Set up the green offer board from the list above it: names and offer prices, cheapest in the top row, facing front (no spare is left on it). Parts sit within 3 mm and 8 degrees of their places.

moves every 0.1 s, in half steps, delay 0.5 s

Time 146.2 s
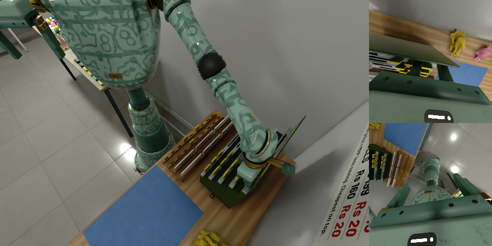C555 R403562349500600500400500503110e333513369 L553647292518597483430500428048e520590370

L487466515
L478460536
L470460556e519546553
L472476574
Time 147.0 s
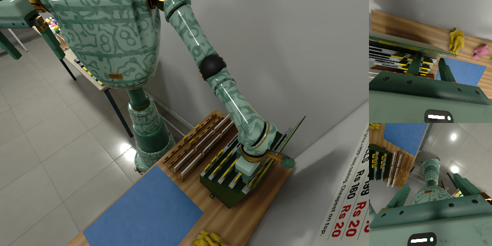C555 R403562349500600500400500503110e333513369 L550641296518597482430500428043e522595375

L500534588509534502500
L501538586509536502500
L501542582508536500500
L502544580508538500500e508508580
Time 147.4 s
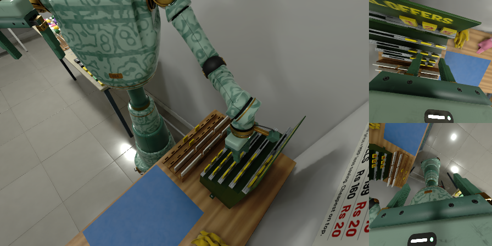C555 R403562349500600500400500503110e333513369 L545639313518597482429500430043e526606392

L504546579508538500500e502506578
L504550577508536500500e499504574
L505552575508536500500e496500571
L503554575506536501500e491498568
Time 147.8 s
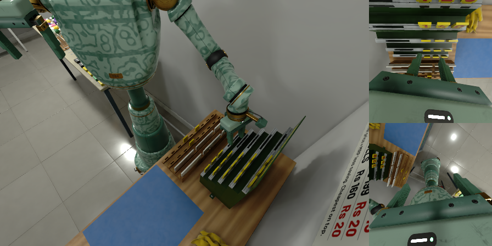C555 R403562349500600500400500503110e333513369 L545646333513598483415503448043e532611412

L503554575506536501500e489496566
L507554576508536500500e489494560
L509554574508536500500
L509558574506536501500
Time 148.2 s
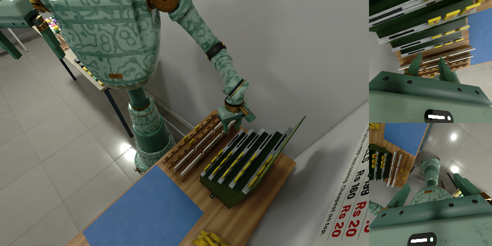C555 R403562349500600500400500503110e333513369 L546656350509598485403505475043e533612430

L509560574506536501500
L510560570506536499500
L511560565506536499500
L511562563506536501500
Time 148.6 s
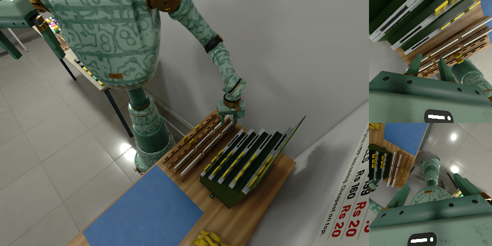C555 R403562349500600500400500503110e333513369 L547668367505599488400505503043e530611444

L508566560506536501500e491502512
L506570554506538499500e489508505
L507570548506536499500e493510496
L506564534506528499500
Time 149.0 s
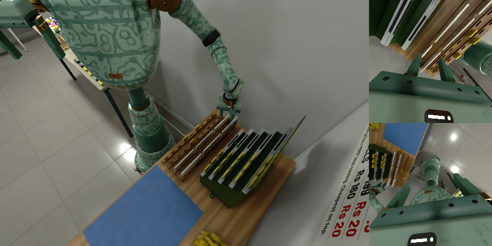C555 R403562349500600500400500503110e333513369 L549682383502600492405504531043e528609454

L502556518504520499500
L500546510
L499536504500504500500
L499530502
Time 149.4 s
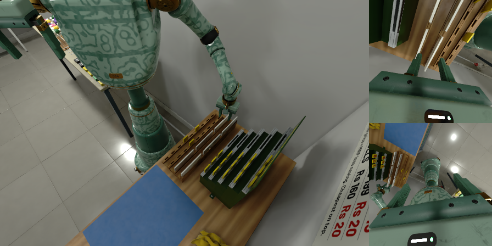C555 R403562349500600500400500503110e333513369 L551697396500600497418502557043e527609457

L498522500
L498514500
L499508502
L500504500
